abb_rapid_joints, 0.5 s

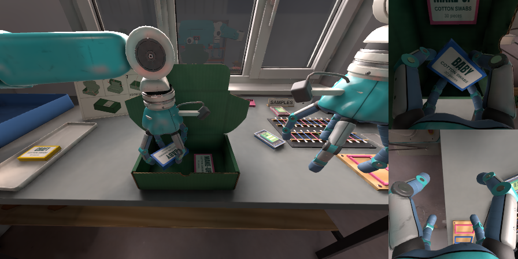R joints 50 59 -54 130 74 -96 122, 340 -235 877, 0 -1 -100, 70 -72 1, 97, tips 0 -55 123, 55 0 123, 0 55 123, -55 0 123. L joints 62 27 -68 97 65 -91 123, 405 67 809, 0 0 -100, -71 -71 0, 52, tips 0 41 123, 43 0 123, 0 -24 120, -45 0 123. Torso joints 433. Base. Head 0 35. Camera 165 0 1042, 82 0 -57, 0 -100 0
T_ROB_R: MoveAbsJ [50.5,59.2,-54.0,129.8,74.1,-96.0,121.6], vmax, fine, tool0;
T_ROB_R: g_MoveTo 97.1;
T_ROB_R: Set_thumb [0.0,-55.3,123.2];
T_ROB_R: Set_index [55.2,0.0,123.1];
T_ROB_R: Set_middle [0.0,55.2,123.2];
T_ROB_R: Set_ring [-55.3,0.0,123.0];
T_ROB_L: MoveAbsJ [61.7,26.7,-67.6,97.2,65.3,-91.4,123.4], vmax, fine, tool0;
T_ROB_L: g_MoveTo 51.7;
T_ROB_L: Set_thumb [0.0,40.8,122.8];
T_ROB_L: Set_index [43.1,0.0,123.0];
T_ROB_L: Set_middle [0.0,-24.3,120.1];
T_ROB_L: Set_ring [-44.7,0.0,122.7];
Set_torso [432.9];
Set_base [0.0,0.0,0.0];
Set_head [-0.1,35.0];

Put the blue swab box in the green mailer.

T_ROB_R: g_MoveTo 97.6;
T_ROB_R: Set_thumb [0.0,-55.5,123.2];
T_ROB_R: Set_index [55.5,0.0,123.1];
T_ROB_R: Set_middle [0.0,55.5,123.2];
T_ROB_R: Set_ring [-55.7,0.0,123.0];
T_ROB_L: MoveAbsJ [57.9,24.8,-70.4,90.9,60.9,-86.0,119.5], vmax, fine, tool0;
T_ROB_L: g_MoveTo 36.8;
T_ROB_L: Set_thumb [0.0,34.8,121.8];
T_ROB_L: Set_index [32.0,-2.0,120.8];
T_ROB_L: Set_middle [0.0,-23.9,120.0];
T_ROB_L: Set_ring [-32.8,-2.0,121.7];
Set_base [0.2,0.0,0.0];
